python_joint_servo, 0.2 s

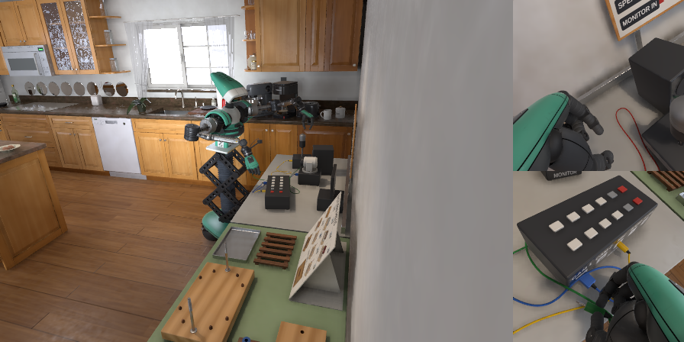R joints 64 98 -70 121 68 -58 90, 432 -405 96, 8 40 -91, 61 -74 -27, 0, tips 18 35 106, 19 55 108, 7 45 63, -10 43 56, -22 42 51. L joints 99 47 -76 92 73 -72 51, 609 157 267, 0 -21 -98, -100 -2 0, 13, tips 15 -27 124, 15 -66 126, 6 -43 74, -10 -40 66, -21 -39 60. Torso joints 254. Base. Camera 1180 -2150 899, -37 85 -38, 92 39 -3
right.servo_j([1.125, 1.716, -1.222, 2.110, 1.182, -1.012, 1.572])
right.gripper.move(0.000)
right.move_thumb(0.018, 0.035, 0.106)
right.move_index(0.019, 0.055, 0.108)
right.move_middle(0.007, 0.045, 0.063)
right.move_ring(-0.010, 0.043, 0.056)
right.move_little(-0.022, 0.042, 0.051)
left.servo_j([1.722, 0.824, -1.332, 1.609, 1.268, -1.253, 0.892])
left.gripper.move(0.013)
left.move_thumb(0.015, -0.027, 0.124)
left.move_index(0.015, -0.066, 0.126)
left.move_middle(0.006, -0.043, 0.074)
left.move_ring(-0.010, -0.040, 0.066)
left.move_little(-0.021, -0.039, 0.060)
torso.move(0.254)
base.move(0.000, 0.000, 0.000)

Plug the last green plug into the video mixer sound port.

right.servo_j([1.191, 1.752, -1.298, 2.001, 1.196, -0.985, 1.556])
right.move_thumb(0.019, 0.041, 0.103)
right.move_index(0.020, 0.048, 0.104)
right.move_middle(0.007, 0.045, 0.062)
right.move_ring(-0.010, 0.044, 0.055)
right.move_little(-0.021, 0.041, 0.051)
left.servo_j([1.722, 0.823, -1.333, 1.608, 1.267, -1.253, 0.892])
left.gripper.move(0.012)
left.move_thumb(0.015, -0.028, 0.124)
